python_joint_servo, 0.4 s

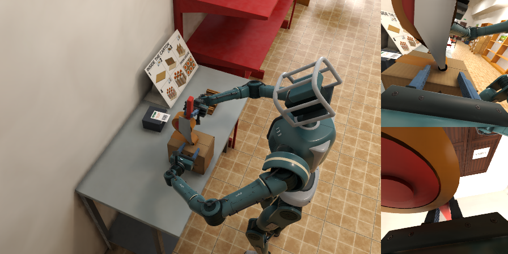R joints 60 22 -65 76 7 48 -117, 528 56 1237, 0 87 49, -100 3 -6, 22. L joints 69 47 -92 77 -8 59 -109, 502 103 1040, -3 -99 -15, -100 4 0, 66. Torso joints 485. Base. Camera 102 1007 2432, 25 -57 -78, -92 -39 -1
right.servo_j([1.052, 0.389, -1.137, 1.323, 0.121, 0.846, -2.035])
right.gripper.move(0.022)
left.servo_j([1.208, 0.815, -1.614, 1.339, -0.143, 1.027, -1.897])
left.gripper.move(0.066)
torso.move(0.485)
base.move(0.000, 0.000, 0.000)

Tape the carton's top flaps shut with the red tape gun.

right.servo_j([0.996, 0.437, -1.116, 1.475, 0.097, 0.781, -2.090])
right.gripper.move(0.000)
left.servo_j([1.207, 0.813, -1.618, 1.336, -0.149, 1.024, -1.898])
